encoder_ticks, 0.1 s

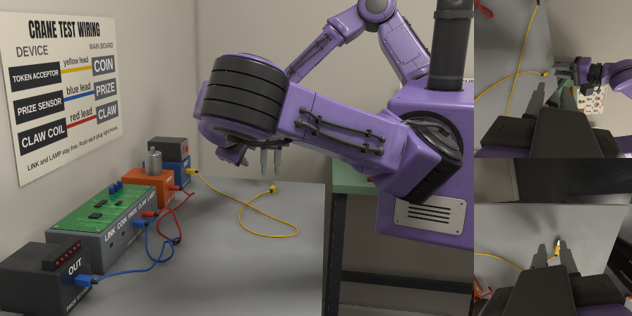R joints 150 12 19 112 -13 -53 109, 465 -176 57, 1 1 -100, -90 -43 -1, 26. L joints 124 47 54 119 -19 -24 23, 460 -2 147, 14 -84 -52, -20 -54 82, 32. Torso joints 681. Base. Camera 31 923 433, 42 -86 -28, -90 -44 0
3756,2186,2259,3319,1895,1448,3287,26,3464,2584,2665,3404,1827,1770,2313,32,681,0,0,2048

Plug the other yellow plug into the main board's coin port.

3757,2183,2253,3332,1892,1460,3290,26,3465,2584,2664,3405,1827,1770,2314,32,681,0,0,2048
